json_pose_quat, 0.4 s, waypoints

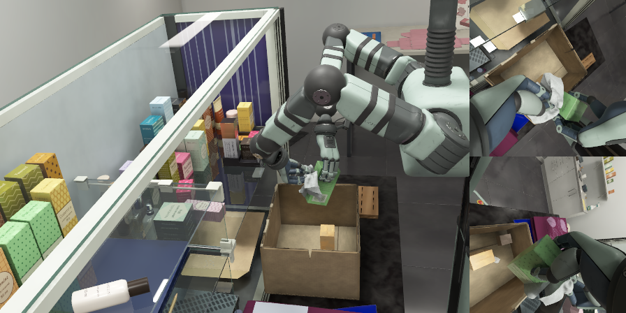R 341 -6 361, 28 3 -96, -38 92 -8, 38, tips 14 13 105, 17 64 105, 3 64 105, -10 63 103. L 388 19 384, -87 -37 -32, -42 23 88, 0, tips 8 -39 103, 18 -40 105, 3 -46 109, -10 -38 102. Base. Camera 269 1230 1093, 24 -85 -46, -97 -21 -11
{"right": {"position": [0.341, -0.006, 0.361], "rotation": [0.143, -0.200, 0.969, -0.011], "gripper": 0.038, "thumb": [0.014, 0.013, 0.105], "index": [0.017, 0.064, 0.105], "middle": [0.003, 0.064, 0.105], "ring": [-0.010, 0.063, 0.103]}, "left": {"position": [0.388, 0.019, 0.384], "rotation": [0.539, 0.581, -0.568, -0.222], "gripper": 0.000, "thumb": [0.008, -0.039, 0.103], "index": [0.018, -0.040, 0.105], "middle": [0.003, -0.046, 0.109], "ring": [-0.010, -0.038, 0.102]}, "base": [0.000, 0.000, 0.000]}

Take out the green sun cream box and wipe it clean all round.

{"right": {"rotation": [0.143, -0.199, 0.969, -0.011], "gripper": 0.023, "thumb": [0.016, 0.047, 0.094], "index": [0.017, 0.046, 0.101], "middle": [0.003, 0.053, 0.102], "ring": [-0.010, 0.059, 0.102]}, "left": {"position": [0.387, 0.019, 0.383], "rotation": [0.540, 0.582, -0.566, -0.222], "thumb": [0.016, -0.064, 0.089], "index": [0.015, -0.024, 0.096], "middle": [0.004, -0.029, 0.099]}}
